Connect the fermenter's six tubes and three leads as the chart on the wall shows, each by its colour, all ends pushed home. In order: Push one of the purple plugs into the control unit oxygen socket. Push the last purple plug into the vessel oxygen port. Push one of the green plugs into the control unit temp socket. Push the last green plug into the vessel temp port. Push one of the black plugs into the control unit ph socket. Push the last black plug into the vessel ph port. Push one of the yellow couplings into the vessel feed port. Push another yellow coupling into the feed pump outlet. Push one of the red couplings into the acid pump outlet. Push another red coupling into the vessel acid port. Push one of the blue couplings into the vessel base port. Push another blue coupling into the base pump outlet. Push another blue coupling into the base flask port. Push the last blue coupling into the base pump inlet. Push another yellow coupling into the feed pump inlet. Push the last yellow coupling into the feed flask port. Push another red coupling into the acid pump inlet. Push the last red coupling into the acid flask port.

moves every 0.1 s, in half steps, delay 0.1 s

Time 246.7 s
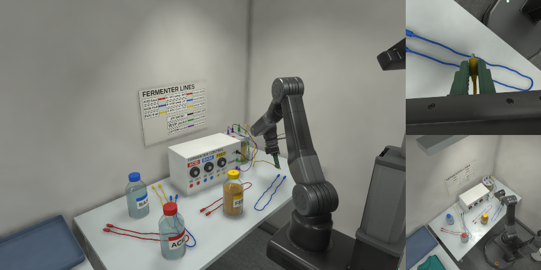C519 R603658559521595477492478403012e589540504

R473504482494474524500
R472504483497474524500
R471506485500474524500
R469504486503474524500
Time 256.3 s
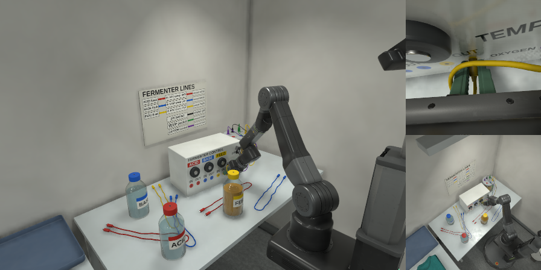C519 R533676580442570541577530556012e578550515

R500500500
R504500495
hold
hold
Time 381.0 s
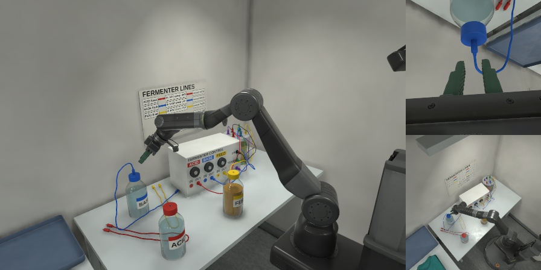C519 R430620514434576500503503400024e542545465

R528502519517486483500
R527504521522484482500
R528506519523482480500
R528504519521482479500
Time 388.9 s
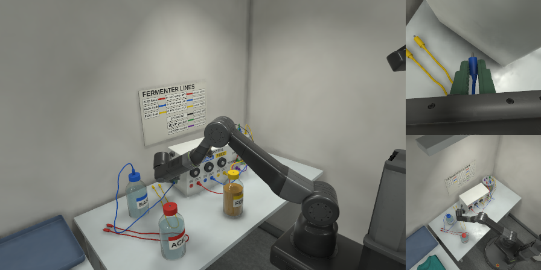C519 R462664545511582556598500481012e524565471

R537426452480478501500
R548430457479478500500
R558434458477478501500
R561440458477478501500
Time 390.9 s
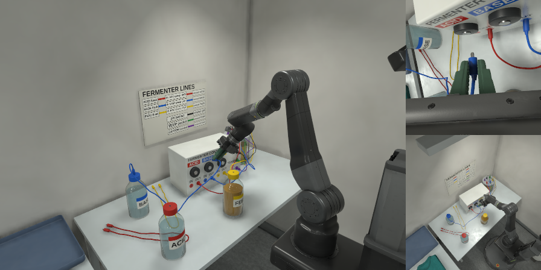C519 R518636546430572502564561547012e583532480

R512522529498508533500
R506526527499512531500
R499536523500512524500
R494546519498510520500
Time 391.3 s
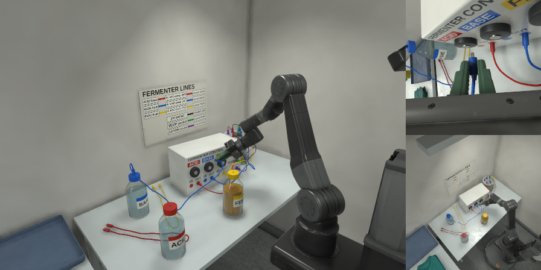C519 R520642553416553506551575542012e585538493

R494554510498508514500
R493558505498504509500
R493562499498500506500
R491562498496500505500
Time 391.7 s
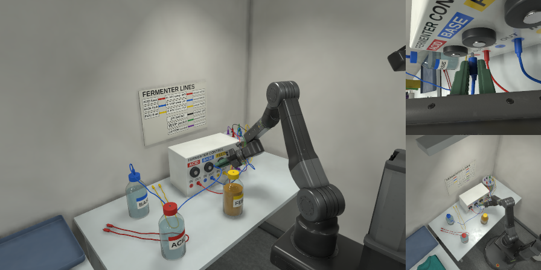C519 R518654556411545509545581539012e583548506

R491556498497500503500
R493546496497500503500
R493532496
R495520496
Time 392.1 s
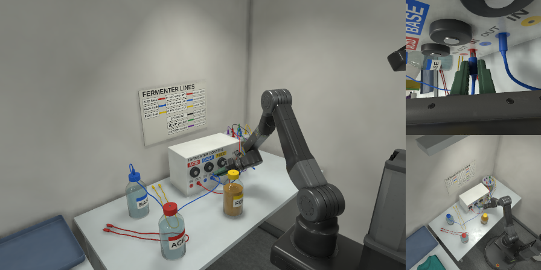C519 R516666556410543508543583536012e580555513

hold
R500500497
hold
hold
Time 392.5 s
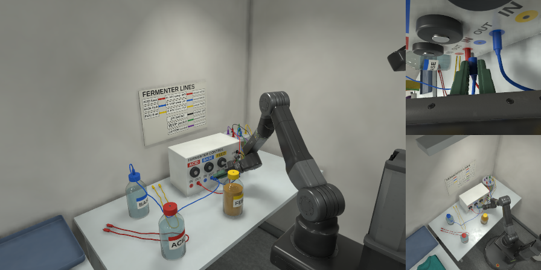C519 R516668555410543508543583536012e580556514

hold
hold
hold
R498498496
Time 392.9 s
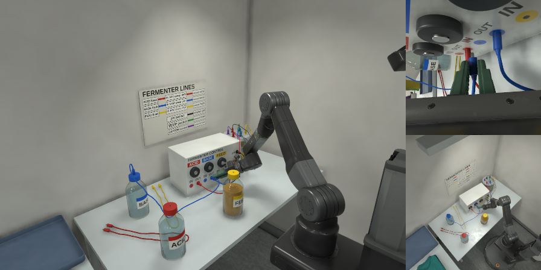C519 R515668555410543508543583536012e580556514

hold
hold
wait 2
R497502497
R493506499500500503500
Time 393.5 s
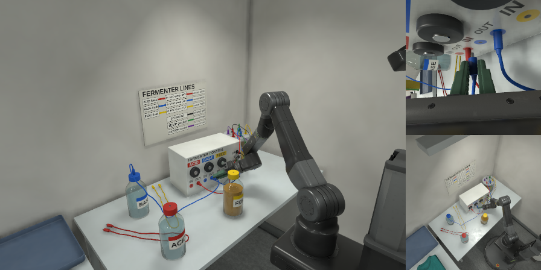C519 R515668555410543508543583536012e579556514

R487510499500502503500
R484512500500504503500
R482516500500504503500
R482518500499504504500
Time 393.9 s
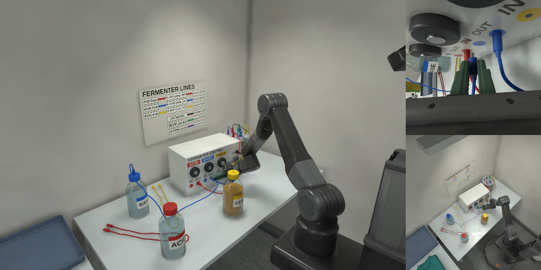C519 R512671555409541510542584536012e577560516

R480518501499504504500
R480514501500504503500
R485510502502506501500
R490510502500506500500
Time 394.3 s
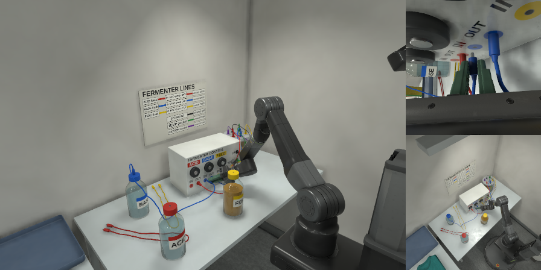C519 R508675556409539513541585534012e575563519

R494506500
R496502499500502500500
hold
hold
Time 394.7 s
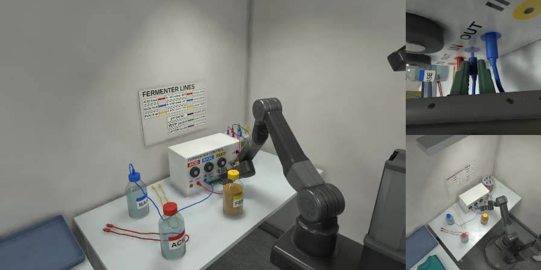C519 R506676557409539515542585533012e574564519

hold
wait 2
R500498500
R502496501
hold
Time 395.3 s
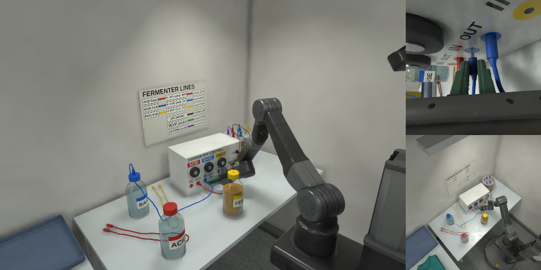C519 R507676557409539515542585533012e574564519

hold
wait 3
R497498500
R496500502
R496500505
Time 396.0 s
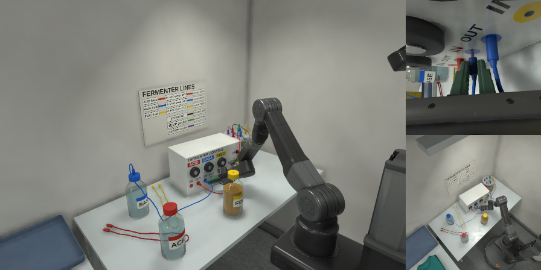C519 R506676558409539515542585533012e574564519

R496498505
R495498506
R493498508
hold
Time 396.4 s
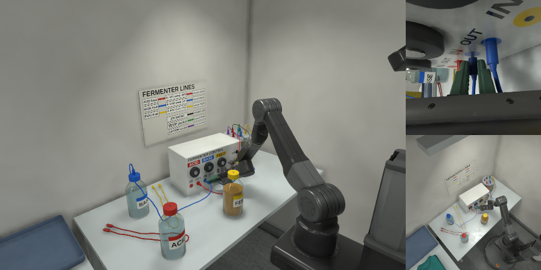C519 R506676558409539514542585533012e573565519

hold
hold
R492498509
R489498512
R487498515502502501500
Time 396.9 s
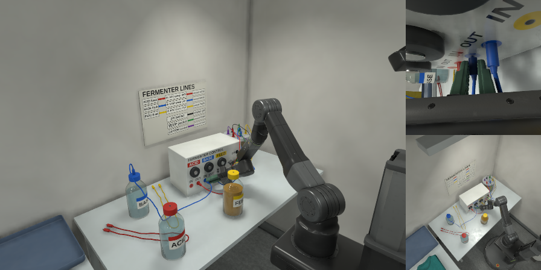C519 R505676559409540514542585532012e573565519

R488498514
R488498514
hold
hold
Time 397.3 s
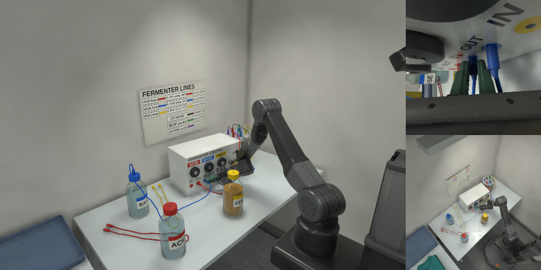C519 R505676559409540514542585532012e573565519

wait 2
R492498509
R496498505
R498500499
R502500494
hold
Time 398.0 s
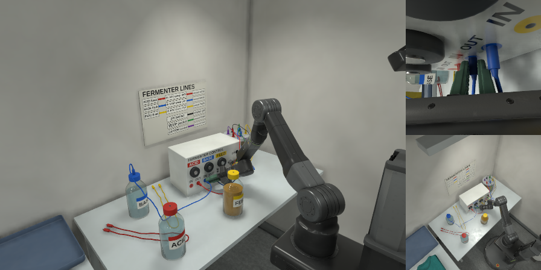C519 R505676559409539515542585532012e573565519

hold
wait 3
R501498496500500500514
R500496497500500500506
hold
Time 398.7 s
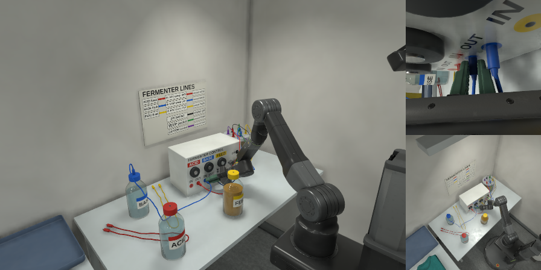C519 R505676559409539516542585532012e573565519

hold
hold
hold
hold
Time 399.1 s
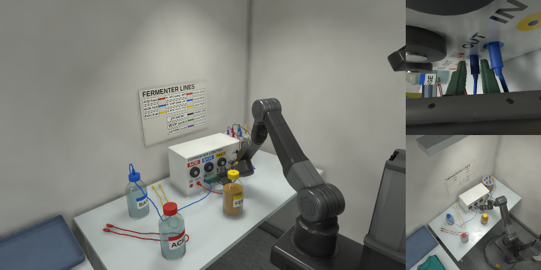C519 R505676559409539515542585533018e573565519

hold
hold
R504496498
R508496497
R515492495
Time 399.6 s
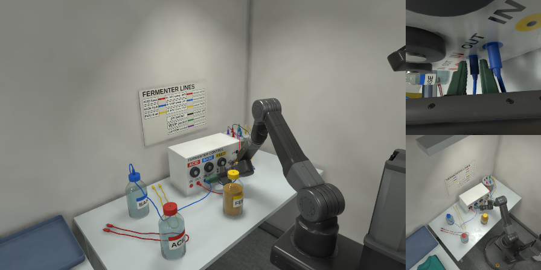C519 R506675559409539515542585532018e574564519

R519488493
R525484493
R528482493
R531478492
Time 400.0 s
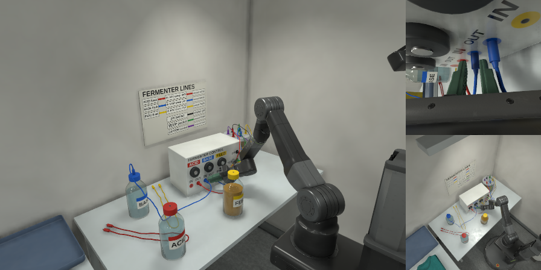C519 R510673558409539515542585532018e577561518

R529472491
R526472488
R521472489
R512480492
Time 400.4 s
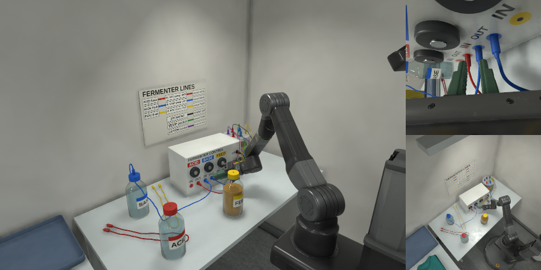C519 R516667556409539515542585532018e582556514

R507486495
hold
hold
R501498498
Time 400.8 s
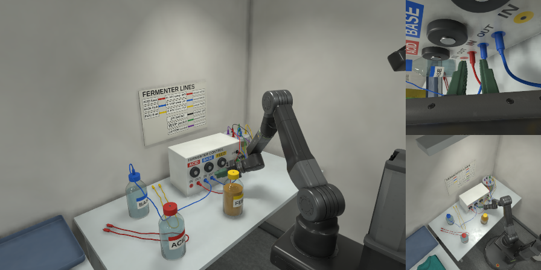C519 R518665556409539515542585532018e582554513

hold
R500498497500500500509
R500494497498498496500
R501488496495496493500
R501476493494492489500
R504466490489488485500
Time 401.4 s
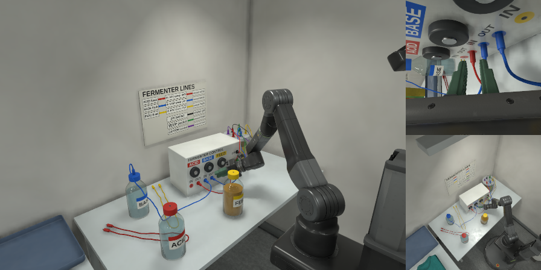C519 R518663555410542512544584531018e582551510

R505458488486486480500
R505452488484484475500
R500452484486484474500
R494456479487484472500
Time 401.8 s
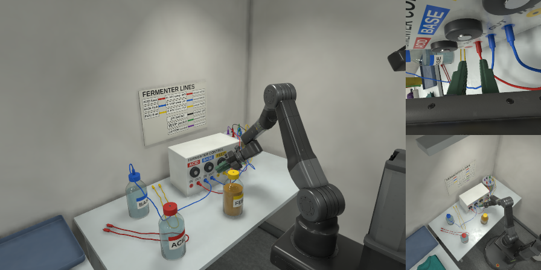C519 R519654553418557497554580528027e581543500

R488460474490486469500
R484460470492490469500
R479462466495492469500
R477468466498492466500
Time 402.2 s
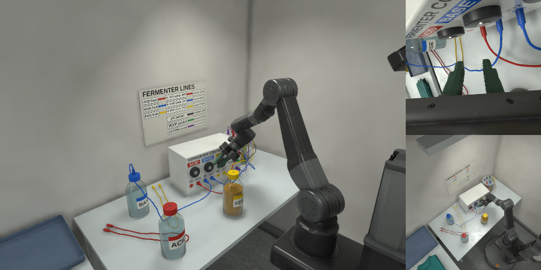C519 R516645548433573485568568528027e577538489

R469476465501494466500
R462482464504496469500
R455488460508498470500
R446492458512498471500
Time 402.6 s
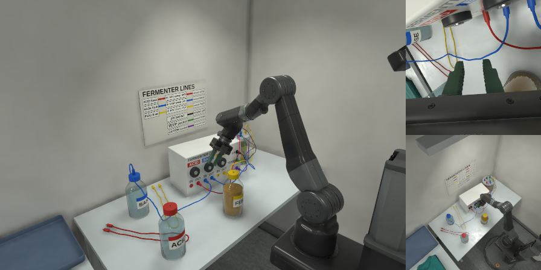C519 R509640540455588484582548532027e570536480

R437494463517500472500
R431496469518502473500
R426504478521502476500
R421510487526502480500
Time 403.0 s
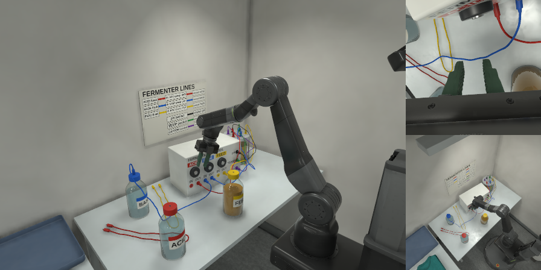C519 R494639533475597496590525536027e559537473

R417512494527502484500
R416512498529502488500
R417514512529502494500
R420516528530502497500
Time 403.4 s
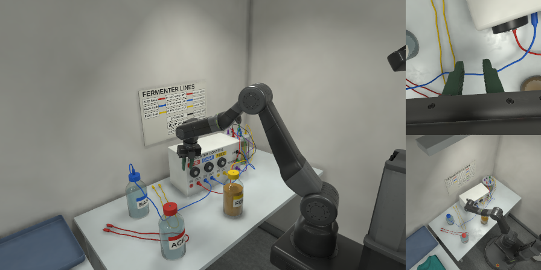C519 R475642532486598517592506538027e545544469

R423520545530502500500
R427524553530502502500
R434532557529500507500
R440538559529498509500
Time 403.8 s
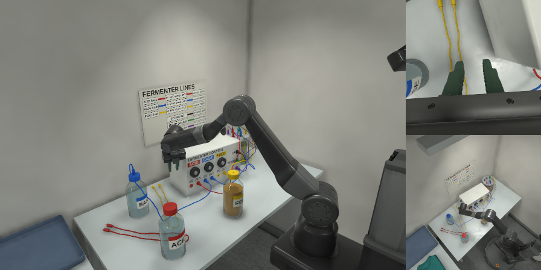C519 R458648542487591538593497537027e532556472

R447546563528496511500
R452554564526496512500
R457556564525496514500
R460556561522496514500
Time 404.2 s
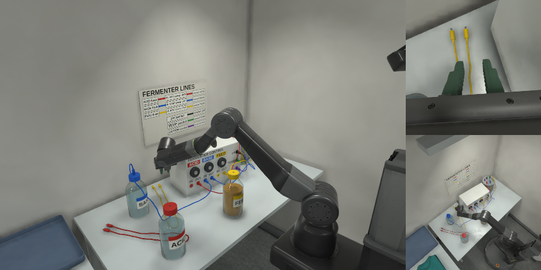C519 R445659555479581555592497539027e523570478

R469558553518496513500
R480558547513496509500
R491550537508498507500
R495540527
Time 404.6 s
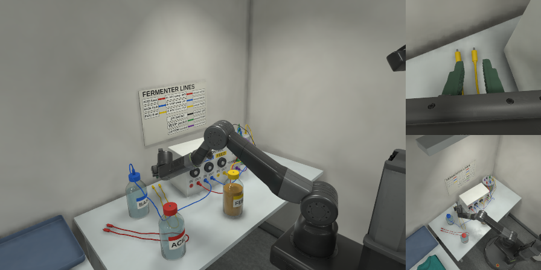C519 R438672566472572564591499541027e518583484

R497526519502500501500
R498516511
hold
hold
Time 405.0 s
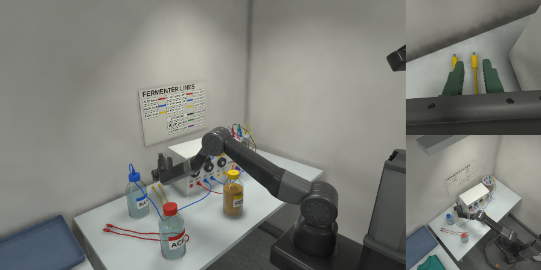C519 R437677569472571564591500541027e517588486

hold
hold
hold
R504498501
hold
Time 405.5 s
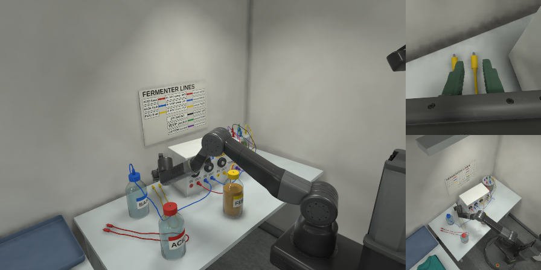C519 R437677569471571565591500541027e517588486

hold
R503498500
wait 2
R500504503
R499512504
R496524510
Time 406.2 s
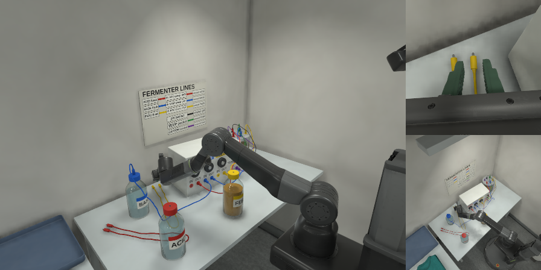C519 R437678570472571564591500541027e517589487

R494534516
R493538520
R491534519502500501500
R495526514
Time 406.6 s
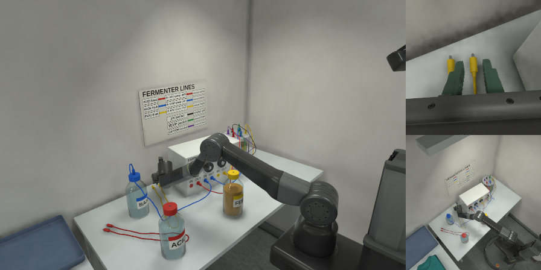C519 R435686574472571565591500541027e514598490

R498518509
R500510506
R502504504
R502502501
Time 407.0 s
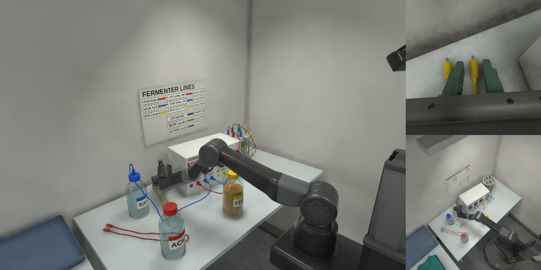C519 R434690576471570565591500541027e514602491

hold
hold
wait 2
R503500500
hold
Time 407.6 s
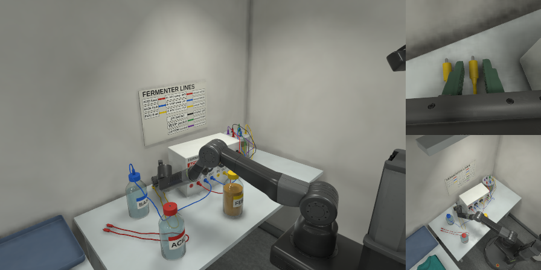C519 R434690576471570565591500541027e514602491

R503500500
hold
hold
R503500500500500500473
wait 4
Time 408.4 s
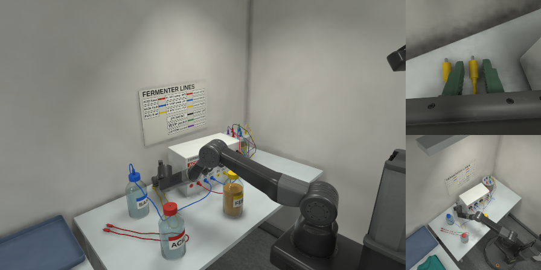C519 R434690576471570565591500541013e514602491

R504500501
hold
hold
hold
hold
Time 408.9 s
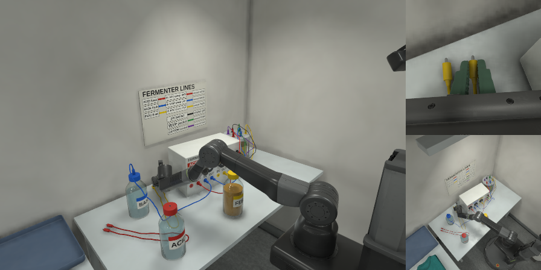C519 R434690576471570565591500541012e514602491

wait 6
R503494497
R507486492
R510470485
R514454478498498499500
R518440468498496496500
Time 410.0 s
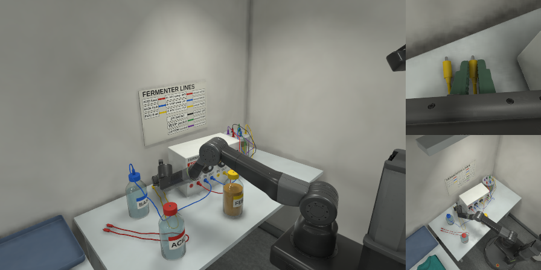C519 R435686574471570565591500541012e515595489

R519430458500494494500
R521422449498494493500
R526418446497494492500
R530422444495492493500
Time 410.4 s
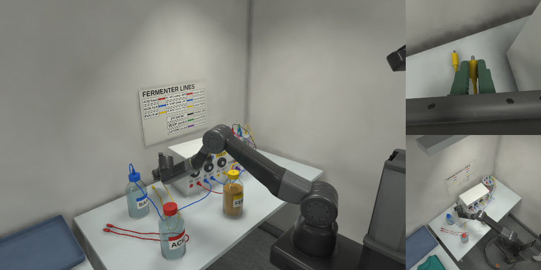C519 R439671564471572563589496545012e520577482

R536428441494492492500
R547436437492494493500
R554440436490494496500
R557442435490492496500
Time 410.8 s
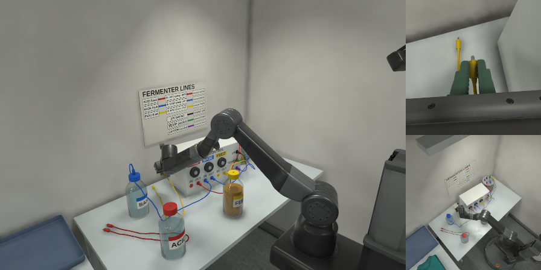C519 R448656551471576558586494550012e530559473

R558444437490492496500
R563448441489492498500
R570454447487492499500
R577460455486494501500
